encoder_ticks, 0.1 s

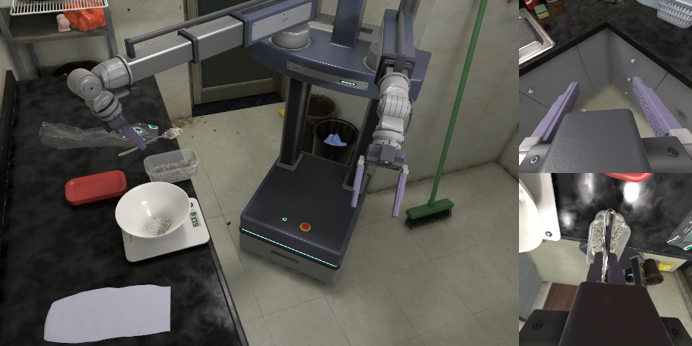R joints 21 159 174 8 -114 19, 656 -373 157, -33 27 -91, -63 -78 0, 8. L joints 10 4 27 1 -35 0, 666 279 236, 81 14 -57, 17 -99 0, 80. Torso joints 631. Camera 1329 259 901, -67 -27 -69, -41 91 5
2290,159,174,2140,755,2267,8,2164,4,27,2055,1649,2043,80,631

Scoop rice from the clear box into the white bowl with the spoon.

2280,171,186,2166,765,2332,0,2164,4,27,2055,1649,2043,80,631
